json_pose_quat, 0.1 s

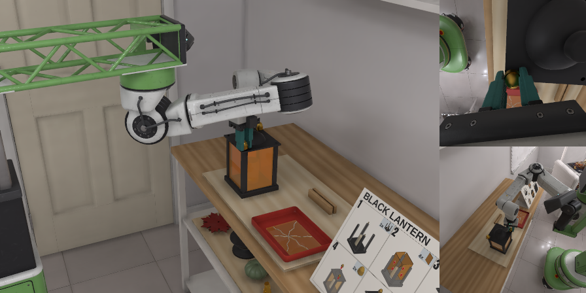R 698 142 216, 0 0 -100, 98 20 0, 24. Base. Camera -63 -1167 949, 41 80 -44, 89 -46 -1
{"arm": {"position": [0.698, 0.142, 0.216], "rotation": [0.000, 0.634, 0.773, 0.000], "gripper": 0.024}, "base": [0.000, 0.000, 0.000]}

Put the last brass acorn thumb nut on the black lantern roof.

{"arm": {"rotation": [0.000, 0.671, 0.742, 0.000], "gripper": 0.000}}
